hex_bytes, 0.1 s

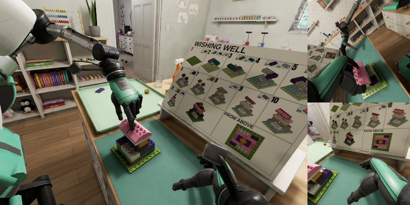R 109 330 233, -49 72 50, 72 0 70, 96, tips 15 -12 123, 21 106 124, 4 106 125, -13 107 122, -28 104 102. L -80 269 358, 4 100 -1, -66 3 75, 36, tips 14 -12 124, 15 -82 126, 6 -44 67, -10 -43 59, -22 -41 54. Camera 393, 2 48 88, 100 -4 0

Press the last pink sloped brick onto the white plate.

8008008008008008000008008008008008008008008008008008008008008008007FD7FF7FC800800800A108008008007FF81080080080581380080080080380380F
